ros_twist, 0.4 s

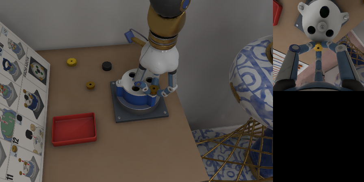R 434 2 101, 0 -1 -100, -98 -19 0, 19, tips 0 -18 147, 15 8 146, -15 9 146. Base. Camera 568 404 565, -14 -64 -75, -99 16 5

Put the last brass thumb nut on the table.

twist: {linear: {x: -0.001, y: 0.001, z: 0.016}, angular: {x: 0.00, y: 0.00, z: 0.01}}
gripper: {position: 0.004}
thumb: {thumb_x: 0.000, thumb_y: 0.000, thumb_z: 0.000}
index: {index_x: 0.000, index_y: 0.000, index_z: 0.000}
middle: {middle_x: 0.000, middle_y: 0.000, middle_z: 0.000}
cmd_vel: {linear: {x: 0.000, y: 0.000}, angular: {z: 0.000}}
